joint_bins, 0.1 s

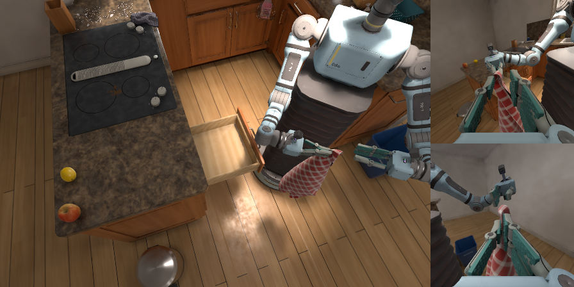R joints 36 -4 76 87 -100 115, 421 42 1173, -19 98 -5, 98 19 -5, 4. L joints 28 34 97 114 -90 115, 400 147 1214, 3 -98 -17, -99 0 -17, 30. Torso joints 472. Camera 923 -159 1970, -39 -20 -90, -45 89 0

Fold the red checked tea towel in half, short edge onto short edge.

128 128 128 128 128 128 11 128 128 129 127 128 134 64 128
